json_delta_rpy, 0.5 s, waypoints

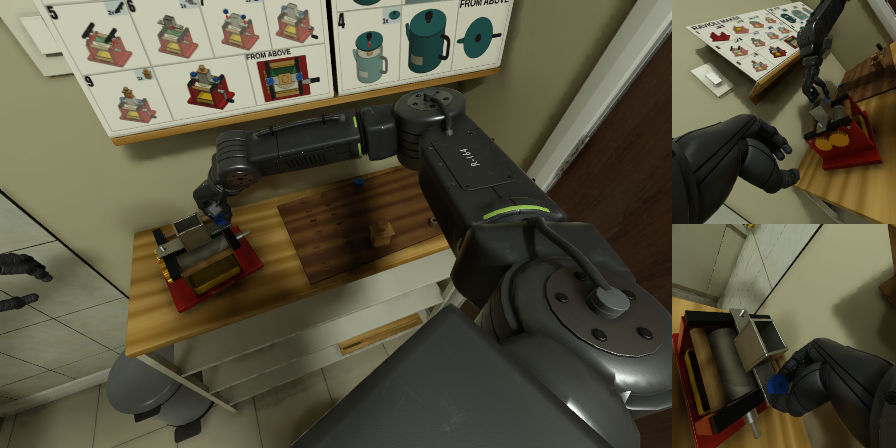R 590 -106 140, 1 -2 -100, 88 47 0, 12, tips 10 23 104, 15 57 105, 5 38 58, -9 35 52, -18 34 48. L 569 184 199, 23 -39 -89, -45 77 -45, 20, tips 12 -23 104, 18 -56 105, 3 -55 105, -10 -56 102, -23 -58 92. Base. Head -38 50. Camera 116 -47 605, 51 -40 -76, -62 -79 0

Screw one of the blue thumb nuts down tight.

{"right": {"position": {"x": -0.4, "y": -0.2, "z": -0.1}, "grip": 0.23, "thumb": {"thumb_x": 0.4, "thumb_y": -4.3, "thumb_z": 0.1}, "index": {"index_x": 1.1, "index_y": 4.3, "index_z": 0.0}, "middle": {"middle_x": 0.0, "middle_y": 0.0, "middle_z": -0.7}, "ring": {"ring_x": 0.0, "ring_y": 0.0, "ring_z": -0.5}, "little": {"little_x": 0.2, "little_y": 0.0, "little_z": 0.1}}, "left": {"position": {"x": -0.3, "y": -0.7, "z": 0.3}, "rotation": {"roll": -0.2, "pitch": -0.1, "yaw": 0.1}, "thumb": {"thumb_x": 0.1, "thumb_y": 0.3, "thumb_z": 0.1}, "index": {"index_x": 0.0, "index_y": -0.4, "index_z": 0.2}, "middle": {"middle_x": 0.0, "middle_y": -0.7, "middle_z": 0.6}, "ring": {"ring_x": 0.0, "ring_y": -0.8, "ring_z": 0.1}, "little": {"little_x": 0.0, "little_y": -0.7, "little_z": -0.2}}, "base": {"forward": 0.0, "left": -0.1, "turn_left": 0.0}, "head": {"pan": 0.1, "tilt": 0.0}}
